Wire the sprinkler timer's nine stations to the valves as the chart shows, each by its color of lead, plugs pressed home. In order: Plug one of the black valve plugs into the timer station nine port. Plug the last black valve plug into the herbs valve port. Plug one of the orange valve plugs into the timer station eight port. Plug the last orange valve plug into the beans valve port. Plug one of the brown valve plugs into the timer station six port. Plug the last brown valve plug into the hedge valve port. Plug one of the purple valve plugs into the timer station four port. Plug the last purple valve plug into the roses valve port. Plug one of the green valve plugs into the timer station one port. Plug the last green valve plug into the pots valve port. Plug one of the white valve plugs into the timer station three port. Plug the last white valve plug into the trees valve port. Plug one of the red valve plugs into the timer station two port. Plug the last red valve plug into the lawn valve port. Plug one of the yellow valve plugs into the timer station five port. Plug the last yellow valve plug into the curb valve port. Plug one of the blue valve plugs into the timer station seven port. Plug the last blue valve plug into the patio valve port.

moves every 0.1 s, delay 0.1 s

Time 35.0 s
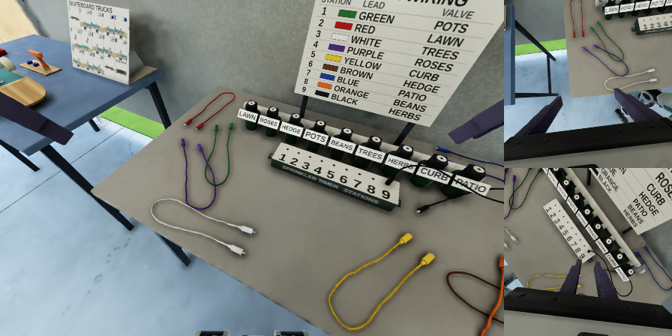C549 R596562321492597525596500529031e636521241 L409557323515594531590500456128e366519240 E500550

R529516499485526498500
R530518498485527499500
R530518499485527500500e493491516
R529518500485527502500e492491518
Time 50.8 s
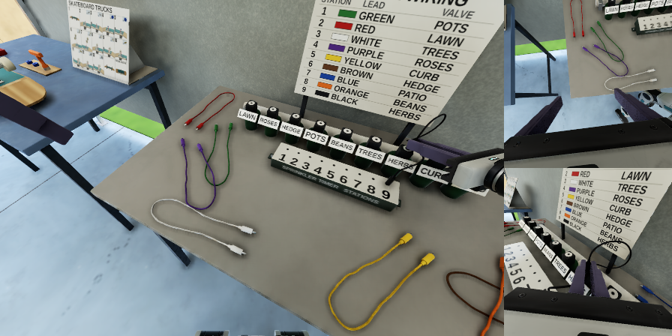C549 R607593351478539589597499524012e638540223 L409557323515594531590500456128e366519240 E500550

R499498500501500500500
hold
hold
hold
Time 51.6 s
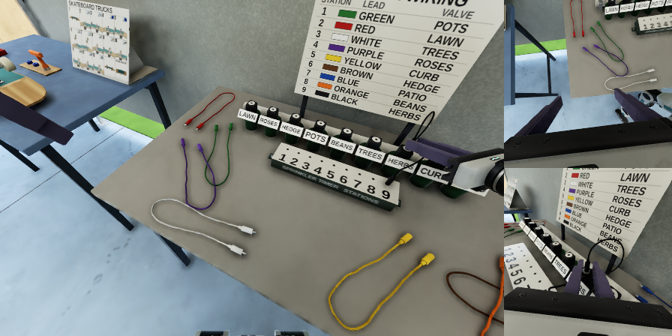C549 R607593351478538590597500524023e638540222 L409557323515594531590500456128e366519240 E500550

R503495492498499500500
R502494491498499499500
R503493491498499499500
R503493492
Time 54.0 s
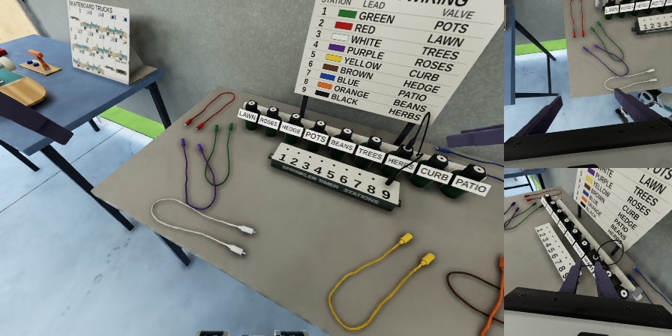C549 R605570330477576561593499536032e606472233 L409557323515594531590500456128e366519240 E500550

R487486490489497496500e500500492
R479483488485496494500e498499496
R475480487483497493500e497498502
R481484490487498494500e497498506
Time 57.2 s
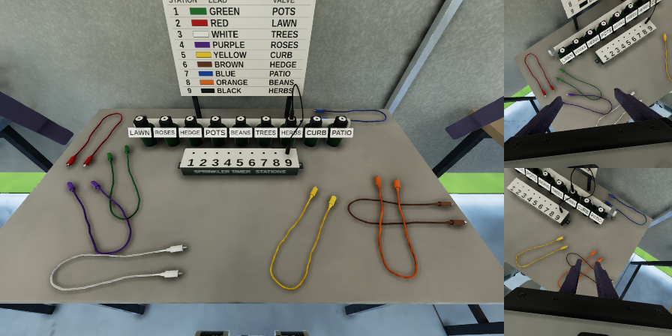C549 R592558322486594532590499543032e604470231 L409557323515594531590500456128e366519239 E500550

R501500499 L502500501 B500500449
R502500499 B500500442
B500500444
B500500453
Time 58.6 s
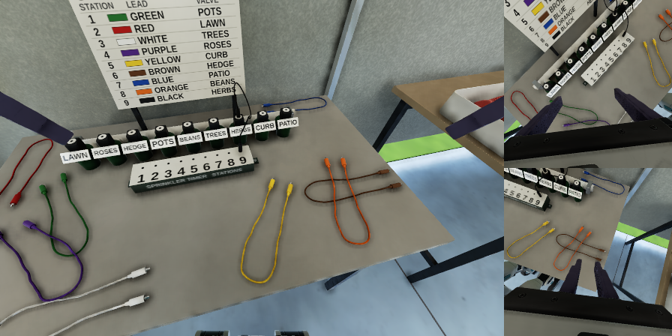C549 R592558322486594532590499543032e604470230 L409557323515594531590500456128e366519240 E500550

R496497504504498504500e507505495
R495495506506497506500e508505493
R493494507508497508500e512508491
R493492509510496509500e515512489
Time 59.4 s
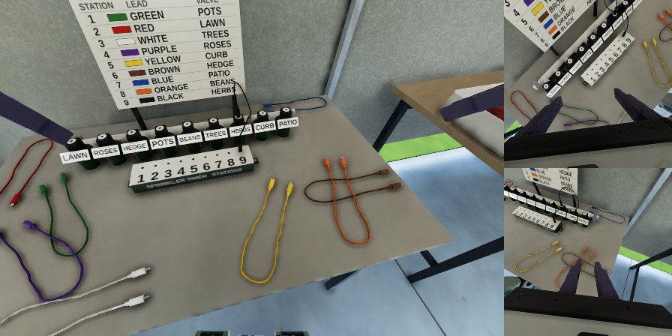C549 R587552328463579549585507552032e614478223 L409557323515594531590500456128e366519240 E500550

R493478517519497513500e524528488
R494476518521498513500e524532489
R495476518521499513500e523536492
R497475519521500512500e522539495
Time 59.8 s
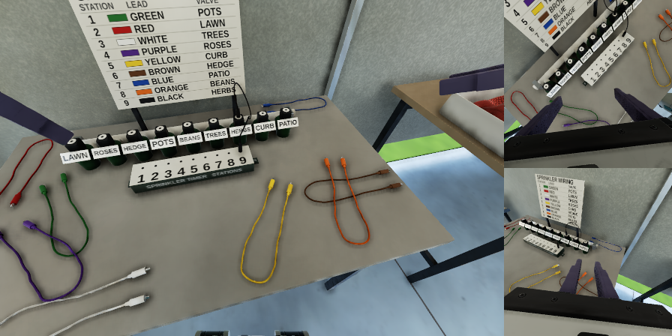C549 R584543336447553567581507558032e624491218 L409557323515594531590500456128e366519240 E500550

R497476520521502512500e521542499
R497478520520503511500e520545503
R496481520519504510500e518548508
R493485521517504510500e514546515
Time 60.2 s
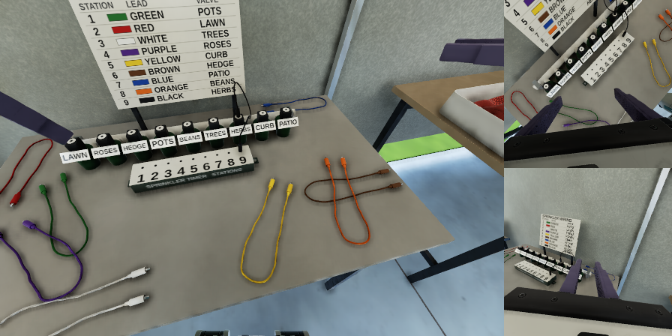C549 R583532344442520579581503558032e634509218 L409556323515594531590500456128e366519240 E500550

R487490521514504508500
R479495521511503506500
R469498521508502504500
R459501519506499502500
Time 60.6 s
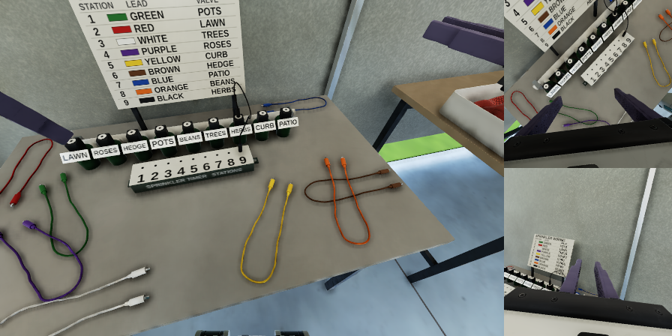C549 R577528354446495584584502554032e638529227 L409557323515594531590500456128e366519240 E500550

R454503518503498501500
R459504520497498502500e490525541
R462506520493497503500e488520539
R457521520489495499500e484518543
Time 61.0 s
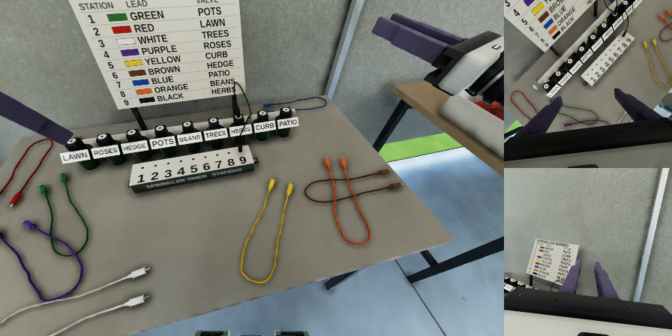C549 R560528362445490583583502556032e636544243 L409557323515594531590500456128e366519240 E500550

R460543516486495488500e485512536
R464562507485493478500e486507530
R461567494486487474500e485503529
R458564481487481473500
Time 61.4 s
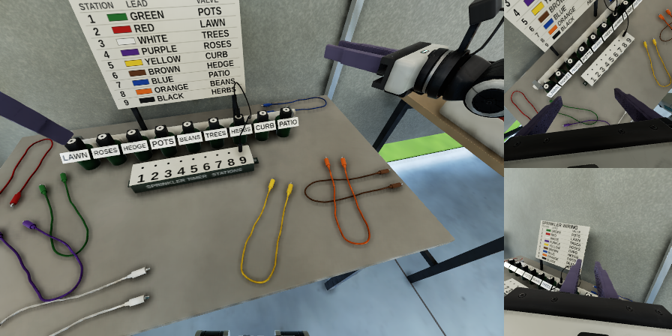C549 R541546368438515577578501562032e630550260 L409557323515594531590500456128e366519240 E500550

R468554475490478471500
R495540482497480467500
R518528490503483465500
R527521492503483465500
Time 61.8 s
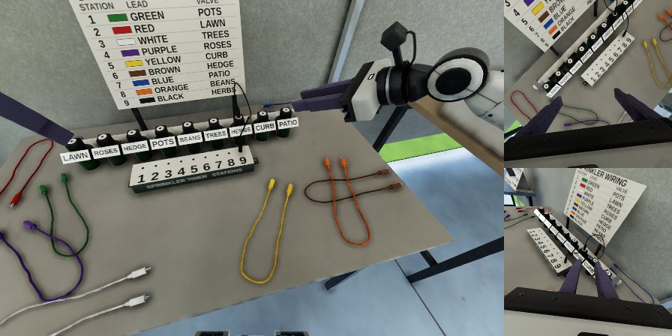C549 R530570360435554554552480583032e624549270 L409557323515594531590500456128e366519240 E500550

R530517490502482467500
R531512489500481470500
R532508487498482472500e493488511
R532503486497482474500e493489510
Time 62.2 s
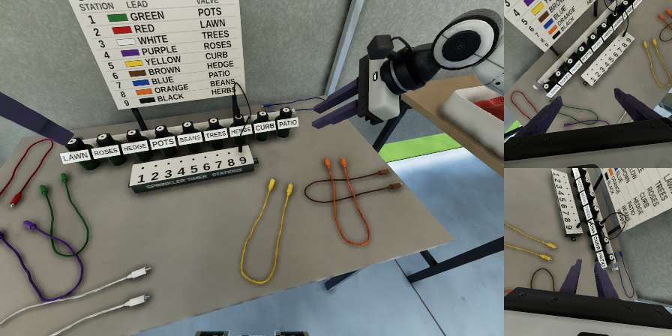C549 R543577356455580541512460591032e621543275 L409557323515594531590500456128e366519240 E500550

R532500485496482476500e493489509
R530496485496483479500e494489507
R528494485495484481500
R527493485494486483500
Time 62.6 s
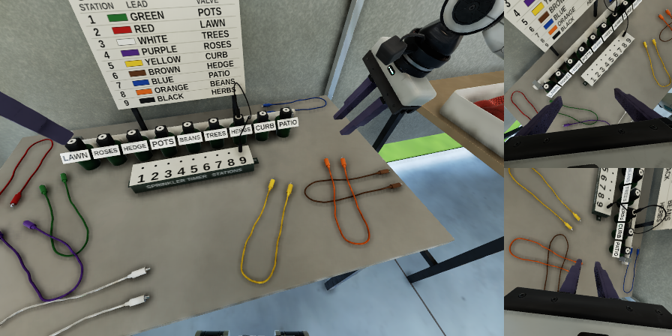C549 R555578350475593528477466591032e619538279 L409557323515594531590500456128e366519240 E500550

R524492486493487485500
R521491487494488487500
R519490488494490489500
R516491489494491491500
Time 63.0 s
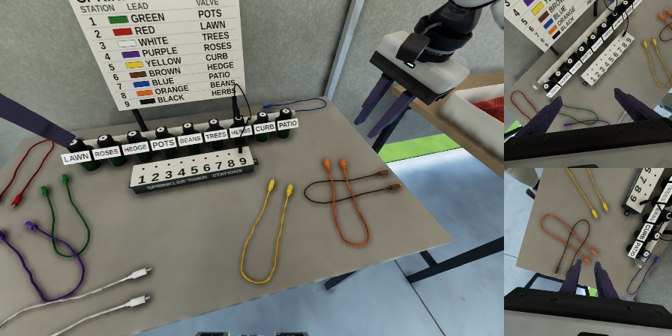C549 R567575343495599515449484585032e617534281 L409558323515594531590500456128e365519240 E500550

R513492491495493493500
R510494493497494494500
R507495495498496496500
R504497497498498498500
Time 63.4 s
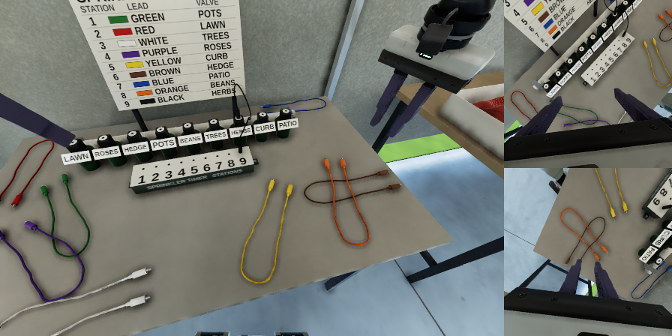C549 R573571339505600508438497579032e616531282 L409558323515594531590500456128e365519240 E500550

R502499498
hold
R501500500500500499500
hold
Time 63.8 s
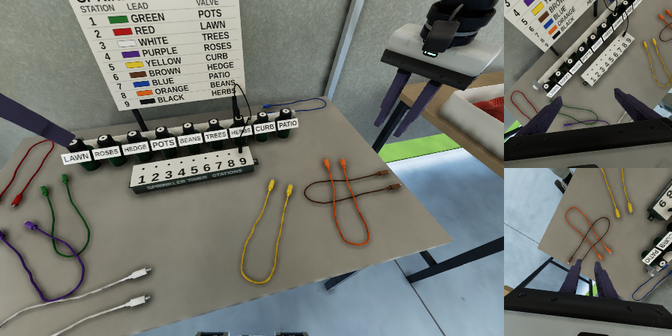C549 R574570338507600507437499577032e616531282 L409558323515594531590500456128e365519240 E500550

R500500501500500500500
R498501501501499500500
R496503502502496498500e500498500
R494508505504492496500e500492499
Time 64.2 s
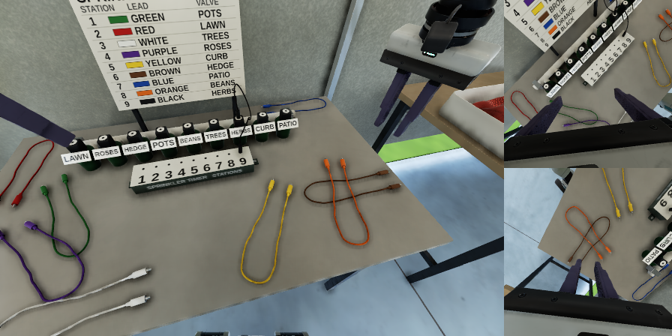C549 R574570338507599507436499577032e615531282 L409558323515594531590500456128e365519240 E500550

R490513508507487493500e501491498
R488519510510483492500e500495499
R486522511512480491500
R486525510514479491500
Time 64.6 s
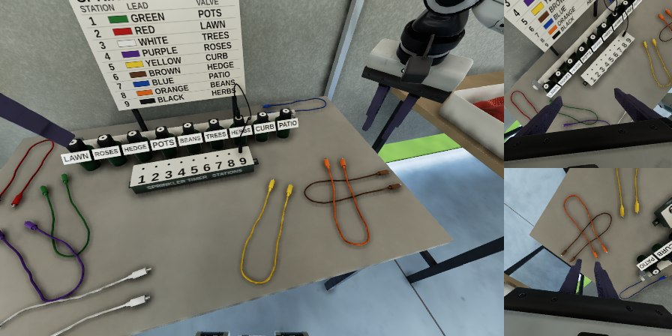C549 R570576341515597519423499564032e616528282 L409558323515594531590500456128e366519240 E500550

R485527510515478492500
R487529508515478493500
R491530505516478495500
R494531504516479497500
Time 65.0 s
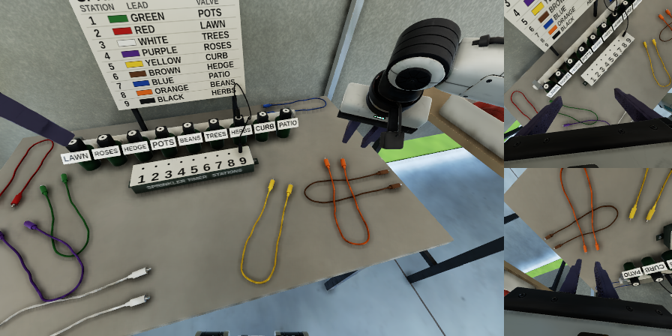C549 R564587346517588545406500535032e618533279 L409557323515594531590500456128e366519240 E500550

R496531504515480498500
R497531504512483498500
R498531506509488499500
R498528507506492500500
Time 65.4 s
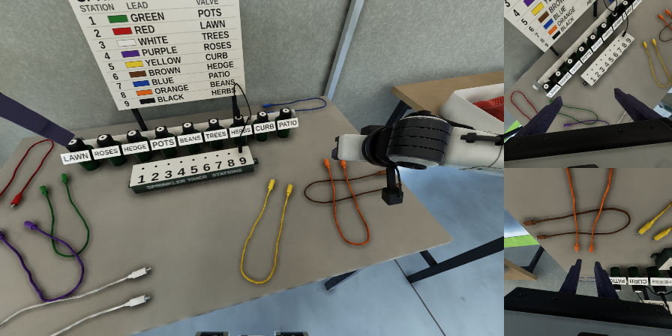C549 R562600347505576564400500508032e625542270 L409557323515594531590500456128e365519240 E500550

R499524508
R500519507501499500500
R500513505
R500507502
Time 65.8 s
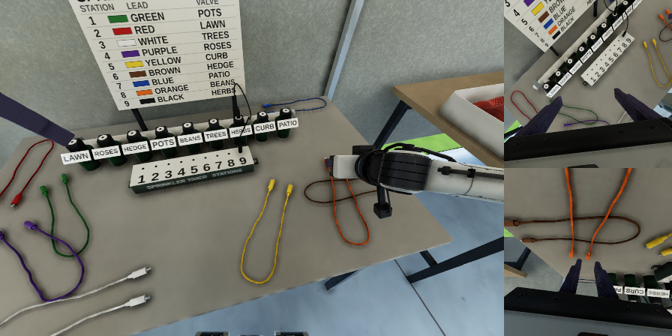C549 R561612351499571570400500498032e626547268 L409557323515594531590500456128e366519240 E500550

hold
hold
R500501501500500500496
R500506506499501500500
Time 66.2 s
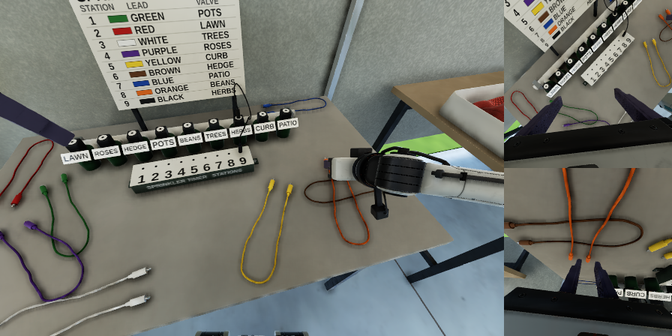C549 R561614351499571570400500498032e625548269 L409557323515594531590500456128e366519240 E500550

R499511511497501500494
R499514514496501500504
R499514514497501500500
R499512510
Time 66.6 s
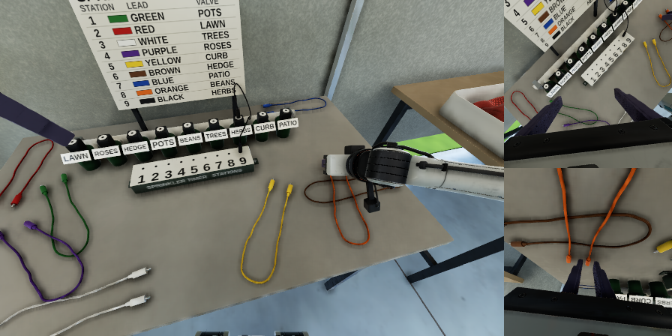C549 R561619356500574567400500500026e623549272 L409557323515594531590500456128e366519240 E500550

R500508507
R500503504
hold
hold
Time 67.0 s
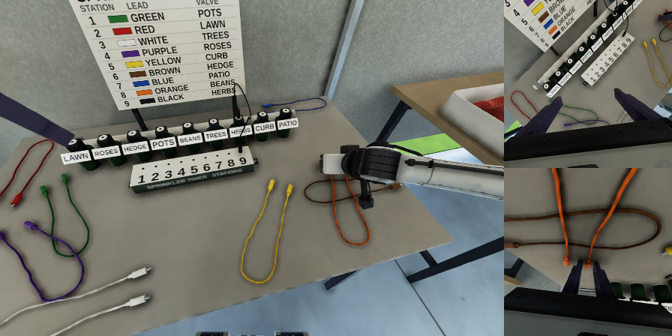C549 R561622359500574567400500500026e620550274 L409557323515594531590500456128e366519240 E500550

R500500501500500500474
hold
hold
hold
hold
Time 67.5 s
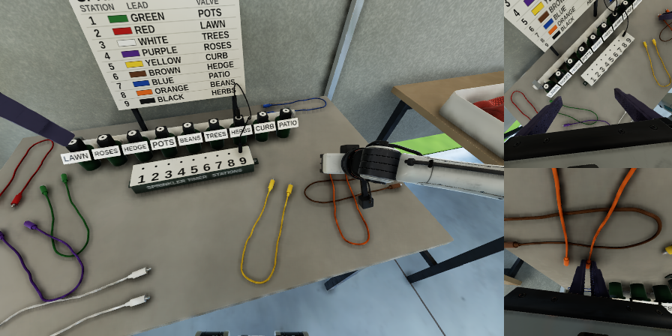C549 R561622359500574567400500500011e620550275 L409557323515594531590500456128e366519240 E500550

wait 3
R500497500
R500492500499502500500
R498483500497506501500
R494477500495510501500
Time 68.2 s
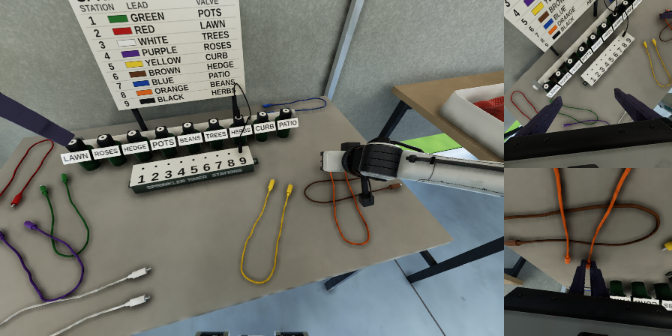C549 R561619359501575566400500502011e620549275 L409557323515594531590500456128e365519240 E500550

R490473502492516501500
R488471502488522502500
R488469501486525503500
R489470499487526505500
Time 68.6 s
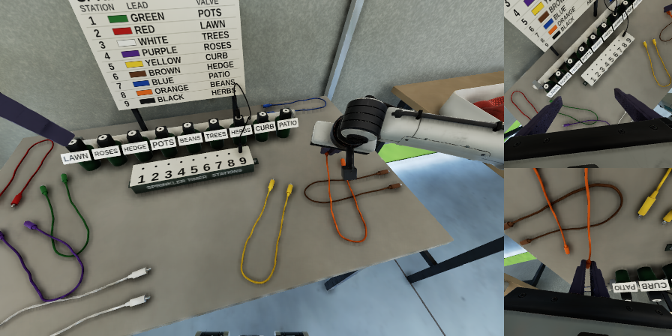C549 R557607360515584552404499529011e612545284 L409557323515594531590500456128e366519240 E500550

R491471499488526506500
R492471499488526507500
R491471498489526509500
R491471498490526510500
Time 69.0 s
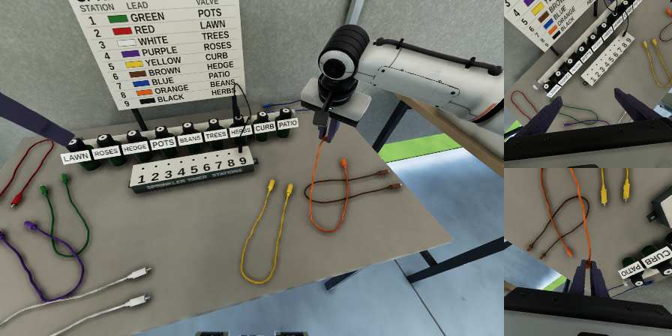C549 R552594359522594527424499565011e598539295 L409557323515594531590500456128e366519240 E500550

R492470498491526510500
R491470498492526511500e484480506
R487475497494526512500e490479503
R482481495495526513500
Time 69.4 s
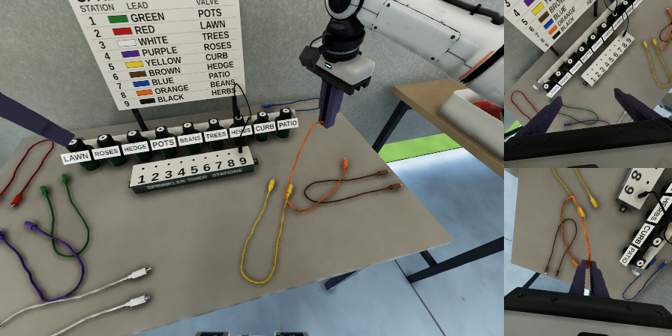C549 R549582358514599509451499587011e589532299 L409557323515594531590500456128e366519240 E500550

R477489494496526513500
R472496494497526514500
R468500495499526514500
R467500495501526514500
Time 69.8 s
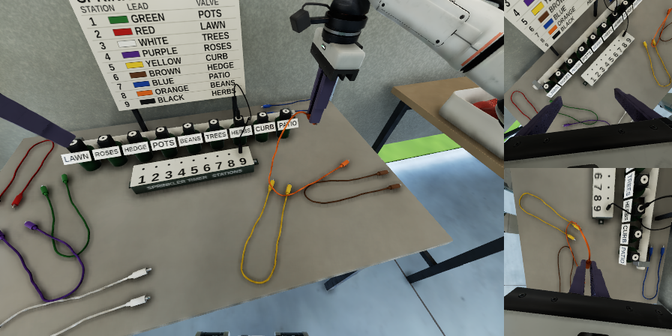C549 R537577355493600501495499600011e587531300 L409558323515594531590500456128e366519240 E500550

R467500495502527514500
R467501496503527515500e512512496
R466500496504526514500
R466499494505526514500
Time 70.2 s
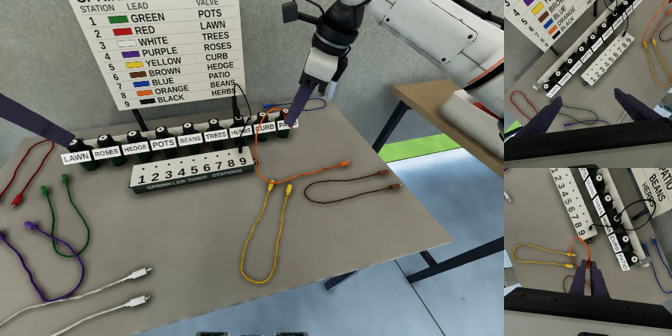C549 R524577354476597510531498595011e591536298 L409558323515594531590500456128e365519240 E500550

R466499495507526513500e506518496
R465500497508526512500e499516499
R465501498509526511500
R466502497510527510500
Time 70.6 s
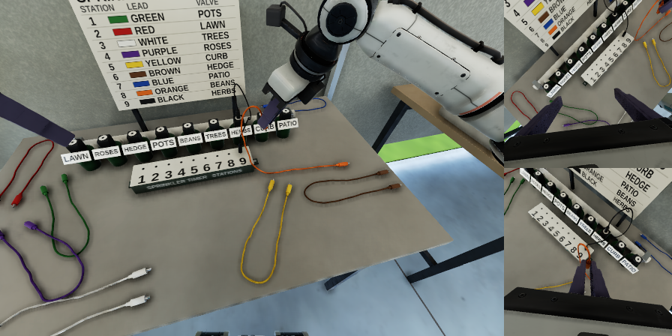C549 R507577352466587535569498572011e593543297 L409558323515594531590500456128e365519240 E500550

R466504497511527509500
R467506498512526508500
R470512499511523506500
R476520500509519504500
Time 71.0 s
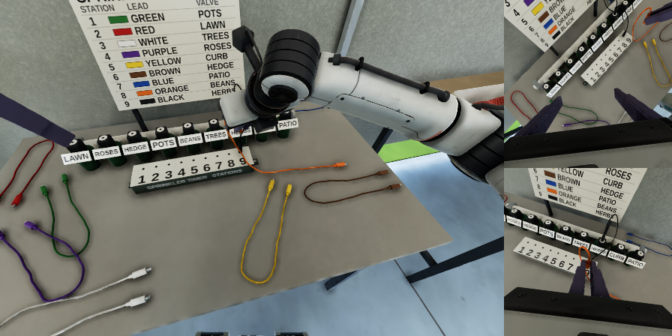C549 R492580351475575561592499539011e583547300 L409558323515594531590500456128e366519240 E500550

R485529503507512503500
R491537505504506502500
R495541508502503501500e493518496
R497540510
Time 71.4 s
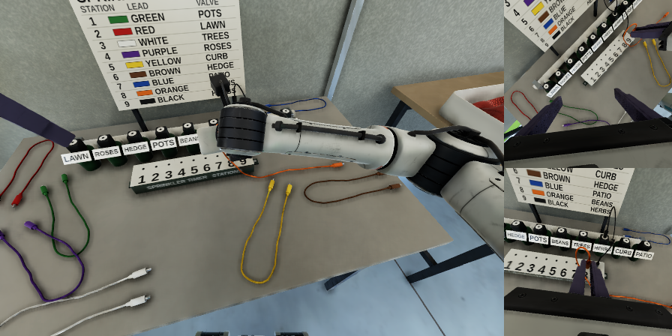C549 R485594352483569570597499524011e572556301 L409558323515594531590500456128e365519240 E500550

R497531511
R498521512
R497511514
R497505514
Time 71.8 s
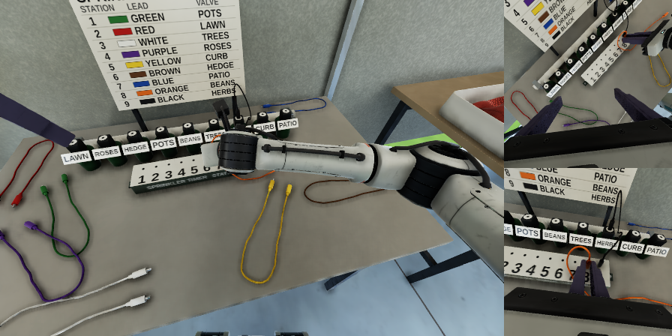C549 R484606357484569571597499523011e570562299 L409558323515594531590500456128e365519240 E500550

R498501511
R499500507
R499499503
hold
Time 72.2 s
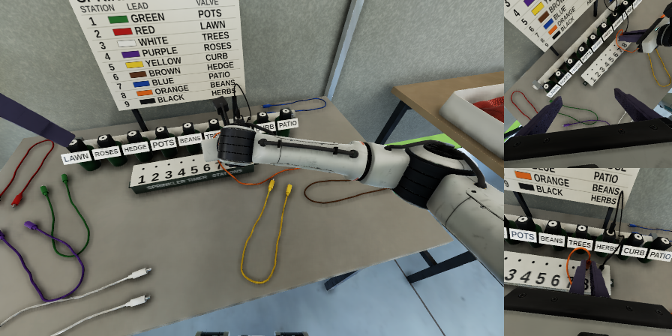C549 R483607362484569571597499523011e568562299 L409558323515594531590500456128e365519240 E500550

hold
hold
R500503500
R499506499
R499508499
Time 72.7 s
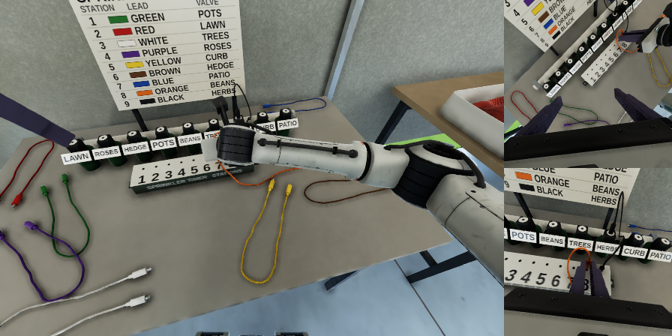C549 R483607362484569571597499523011e568562299 L409558323515594531590500456128e365519240 E500550

R499508500
R499509500
R499510500
R499512500
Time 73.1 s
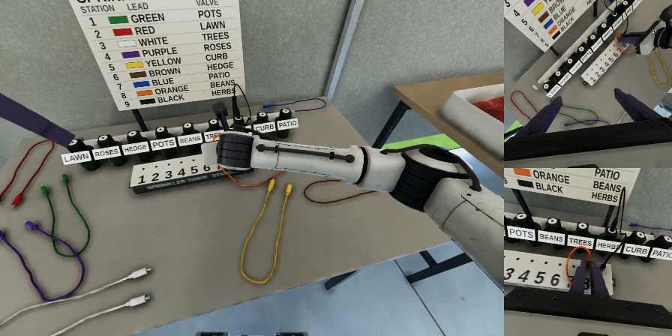C549 R483609362484568571597499523012e568563299 L409558323515594531590500456128e365519240 E500550

R499513499
R499513499
R499510499
R499507499
